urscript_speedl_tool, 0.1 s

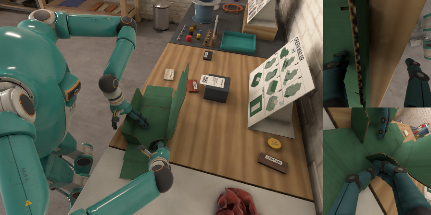R -5 704 498, -4 57 82, 59 -64 48, 0, tips 0 0 142, 12 -1 144, -12 -1 144. L -127 747 653, 27 96 -4, -95 27 14, 126, tips 0 75 145, 12 -74 147, -12 -74 146. Base. Camera 742, 1 70 72, 100 -1 0

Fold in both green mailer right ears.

speedl(in_tool([0.023, 0.006, 0.017, -0.12, -0.21, 0.40]), a=5) # right
rq_move(254) # right
set_thumb([0.000, 0.000, 0.000]) # right
set_index([0.000, 0.000, 0.000]) # right
set_middle([0.000, 0.000, 0.000]) # right
speedl(in_tool([0.000, 0.000, 0.000, 0.00, 0.00, 0.00]), a=5) # left
rq_move(17) # left
set_thumb([0.000, 0.000, 0.000]) # left
set_index([0.000, 0.000, 0.000]) # left
set_middle([0.000, 0.000, 0.000]) # left
set_base([0.000, 0.000, 0.00])
